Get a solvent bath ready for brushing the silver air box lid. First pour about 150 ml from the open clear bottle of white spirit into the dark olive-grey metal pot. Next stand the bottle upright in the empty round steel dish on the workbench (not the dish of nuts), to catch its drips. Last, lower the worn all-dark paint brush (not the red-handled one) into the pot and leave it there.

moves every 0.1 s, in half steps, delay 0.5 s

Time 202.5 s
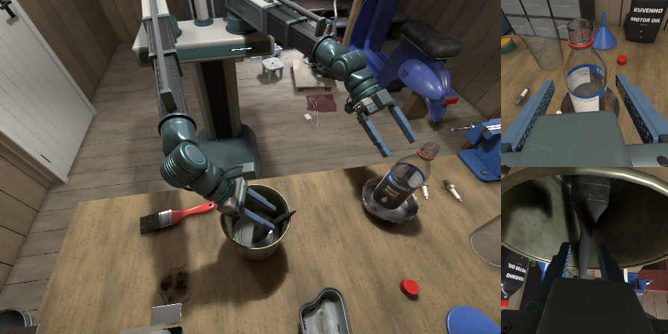C553 R511625306567574491513501599036e461578336 L589605340543542420412500452080e550578413

R498446500e502454498 L498446502e502454498
R498444502e500454498 L498444502e502454498
R498444502e500454498 L498446502e500454498
R498444502e500454498 L498446502e502454498
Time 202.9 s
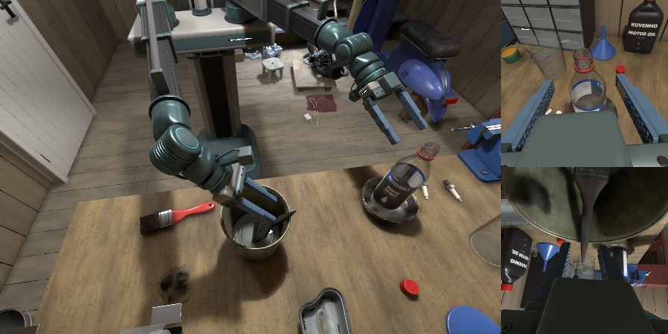C553 R511614306569572491513501599036e460568336 L589594341544541420412500452080e550568413

R498450502e504454497 L498452500e501454496
R498460502e506460497 L498462500e503460495
R500476502e504478497 L498478502e501478496
hold
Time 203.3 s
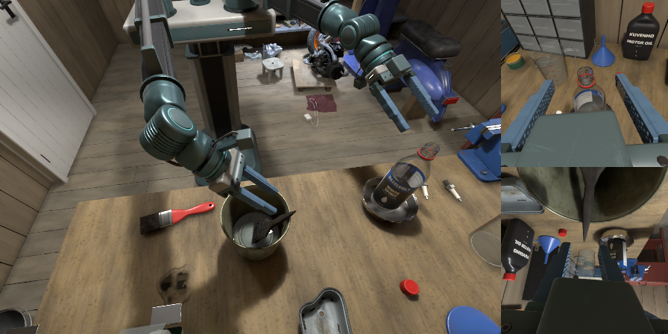C553 R511604306568573491513501599036e460558336 L589584341544541420412500452080e550558413

hold
hold
hold
hold
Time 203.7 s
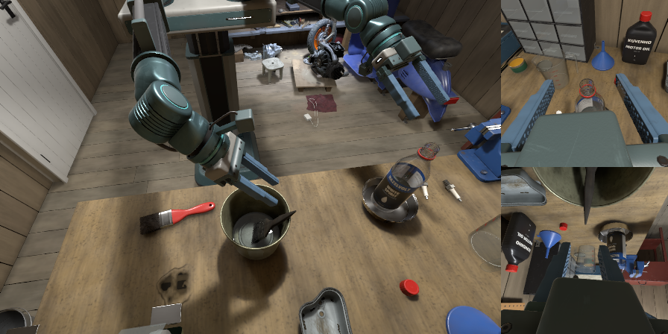C553 R511597306567574491513501599036e461550336 L589577341543542421412500452080e550550413

hold
hold
hold
hold
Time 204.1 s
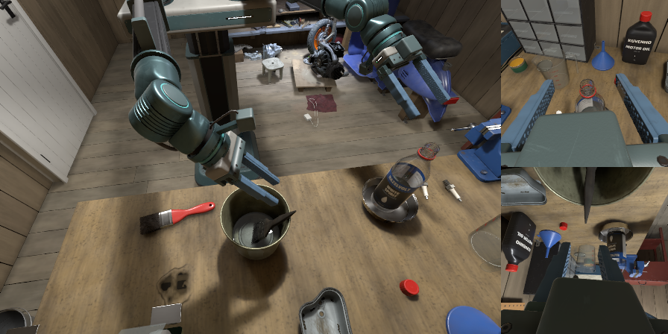C553 R511597306567574491513501599036e461551336 L589578341543542421412500452080e550551413

hold
hold
hold
hold
